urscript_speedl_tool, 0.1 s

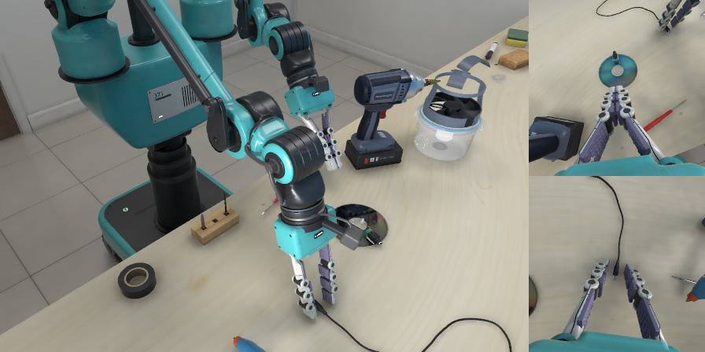R 88 592 406, 19 95 -24, -78 0 -62, 30. L 137 525 684, 35 75 -57, -85 0 -52, 0. Camera 1378, 0 64 77, 100 0 0

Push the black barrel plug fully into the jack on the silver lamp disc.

speedl(in_tool([-0.005, 0.002, 0.021, 0.00, 0.00, 0.00]), a=5) # right
rq_move(188) # right
speedl(in_tool([0.000, 0.000, 0.000, 0.00, 0.00, 0.00]), a=5) # left
rq_move(255) # left
